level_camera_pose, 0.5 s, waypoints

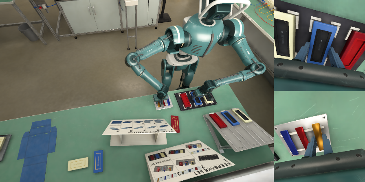R 191 965 408, -1 100 0, -98 -1 -21, 19. L 523 959 450, 0 100 0, -98 0 -20, 54. Base. Camera 990, 1 88 47, 100 -1 0
R548741352499600500402499479019 L631740363500600500402500480054 B500500500

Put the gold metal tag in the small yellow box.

R548741352499600500402499479009 L631740363500600500402500480066
